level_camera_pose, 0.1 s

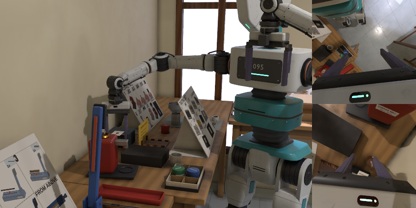R -183 563 1686, 1 100 0, -100 1 -6, 74. L 389 223 1307, 0 100 0, 71 0 -70, 128. Base. Camera 1457, 0 23 97, 100 -1 0
R454641671501600500400501494074 L597556577500600500571500430128 B500500500

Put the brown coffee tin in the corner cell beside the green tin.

R446641679500600500401500514074
